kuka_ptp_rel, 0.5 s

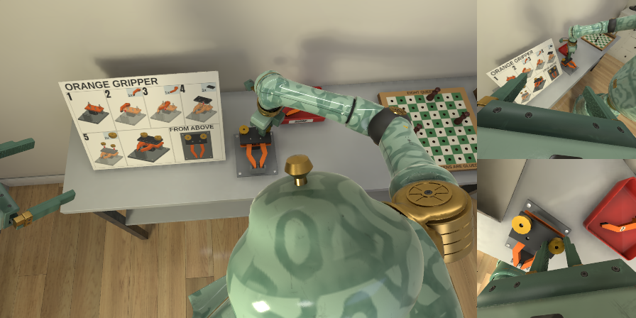R joints 50 36 -59 90 91 -111 -125, 478 -224 85, 0 0 -100, 41 -91 0, 28. L joints 52 72 -17 113 -86 91 -68, 424 266 466, 27 -77 -57, -96 -24 -13, 110. Torso joints 382. Base. Camera 97 67 993, 34 -17 -93, -47 -88 -1

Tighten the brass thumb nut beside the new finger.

R: PTP_REL {A1 -0.23, A2 -0.27, A3 0.37, A4 -0.64, A5 -0.01, A6 -0.07, A7 59.27}
R: GRIP(18.2)
L: PTP_REL {A1 -0.03, A2 -0.05, A3 -0.07, A4 -0.05, A5 -0.05, A6 -0.02, A7 -0.04}
